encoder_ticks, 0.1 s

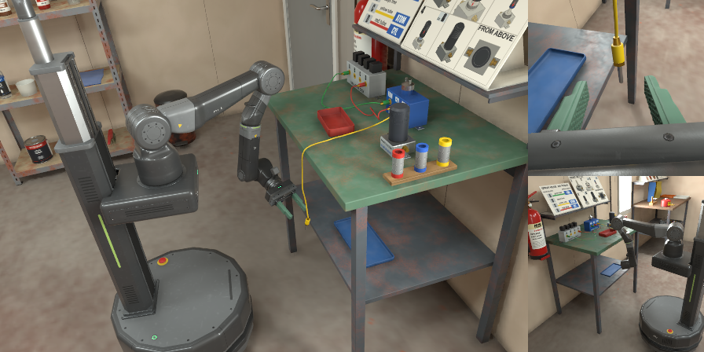R joints -22 91 100 -102 68 13, 500 -21 581, 45 -79 -41, -87 -50 0, 57. Torso joints 410. Base. Camera 340 -1280 1570, 4 84 -54, 99 -12 -11
1792,3088,3189,883,2818,2193,57,410,0,0,2048

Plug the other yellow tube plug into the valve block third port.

1862,3048,3210,808,2755,2174,49,410,0,0,2048
